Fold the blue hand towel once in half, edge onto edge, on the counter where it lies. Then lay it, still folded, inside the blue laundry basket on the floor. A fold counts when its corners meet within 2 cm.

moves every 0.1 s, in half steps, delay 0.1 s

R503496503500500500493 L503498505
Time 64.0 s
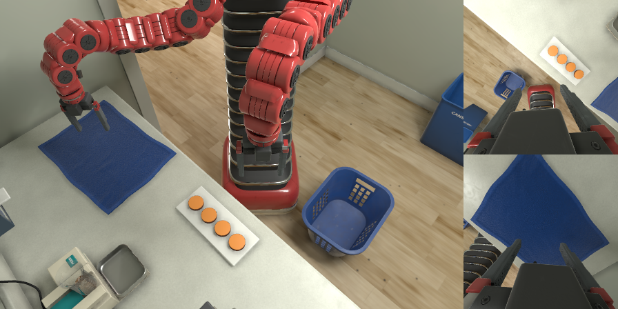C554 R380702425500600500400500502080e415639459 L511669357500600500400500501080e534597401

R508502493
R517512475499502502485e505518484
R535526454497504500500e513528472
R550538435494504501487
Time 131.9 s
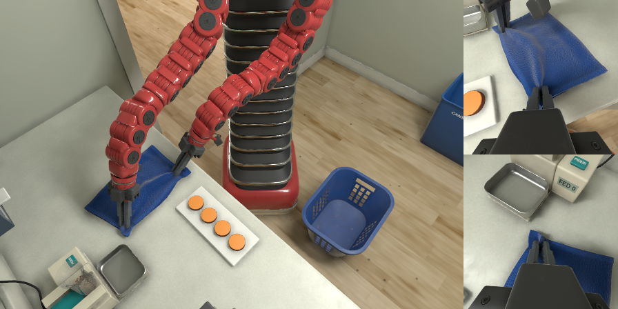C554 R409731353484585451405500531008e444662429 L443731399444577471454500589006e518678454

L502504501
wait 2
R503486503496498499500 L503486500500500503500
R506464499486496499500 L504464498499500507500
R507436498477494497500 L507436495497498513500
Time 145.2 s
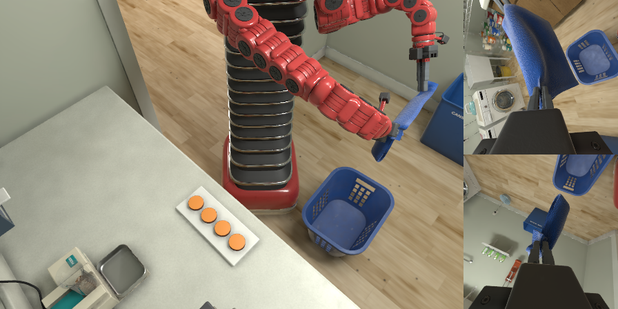C554 R622711418562568540426532560005e541650420 L658710460508576436466563570005e616673535

R495540503e501542498 L499540502e502544501
R496540505e503542500 L497540503e502544501
R496540502e503542500 L497540503e502544501
R497538503e503540500 L497538503e502544501
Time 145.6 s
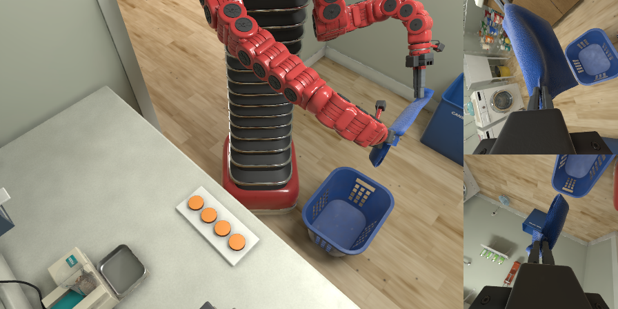C554 R622718418562568541426532559005e541658420 L658717460509576436466563570005e616680535

R497540503e503542500 L499540502e503544500
R497540503e503542500 L499542502e503544500
R496544502e503544500 L499544502e500546500
R496540502e503542500 L499542502e502544501
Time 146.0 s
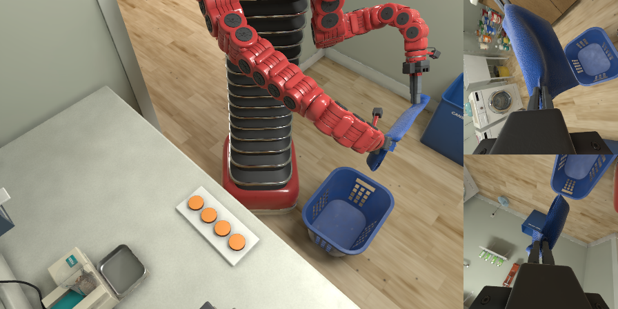C554 R622726418562568540426532560005e541666420 L658725460508576436466563570005e616688535

R496542502e503542500 L499542502e502544501
R497540503e503542500 L497540503e502544501
R497542503e503544500 L497542503e502546501
R497542503e503544500 L499542502e502548501
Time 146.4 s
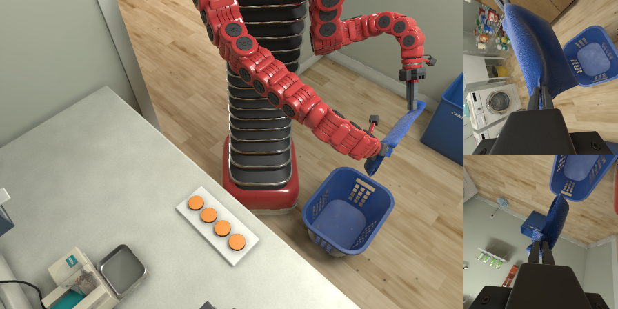C554 R622734418562568540426532560005e541674420 L658733460508576436466563570005e616696535

R496544502e501546498 L499544502e503548500
R496546502e503546500 L499546502e501548498
R496542502e503544500 L499542502e500546500
R497542503e503542500 L499542502e500546500
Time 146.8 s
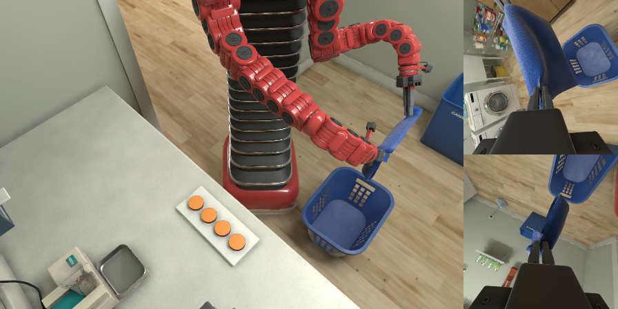C554 R622742418562568540426532560005e541682420 L658741460508576436466563570005e616704535

R496542505e503544500 L497542503e502546501
R496540505e503542500 L497542503e502544501
R497538503e501540498 L499538502e502542501
R497540503e503544500 L500542503e503546500
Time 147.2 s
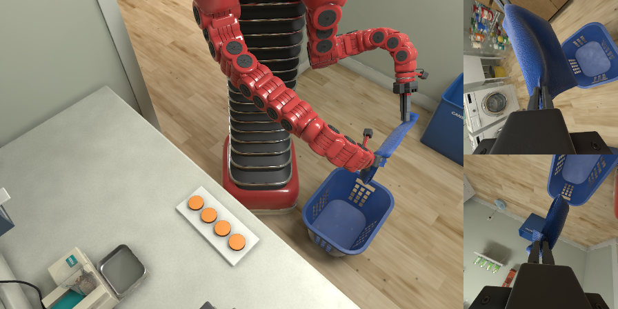C554 R621751418562568541426532560005e541691420 L658750460508576436466563570005e616713535

R496542502e503544500 L499544502e502546501
R496544502e503544500 L499544502e500546500
R496542502e503542500 L499542502e500544500
R497536503e503540500 L499536502e502540501
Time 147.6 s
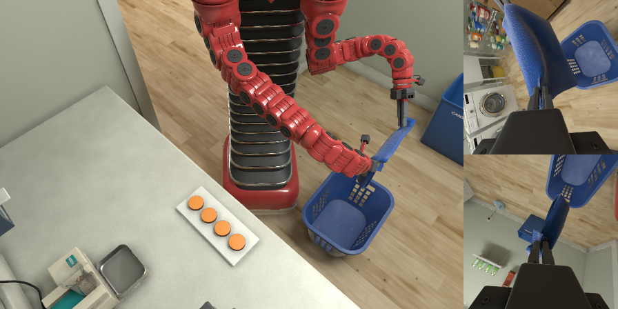C554 R621757418562568541426532560005e541697420 L658756460508576436466563570005e616719535

R497538503e503540500 L499538502e502542501
R497540503e503542500 L499540502e502544501
R496542502e501544498 L499542502e502546501
R496542502e503544500 L499544502e502546501
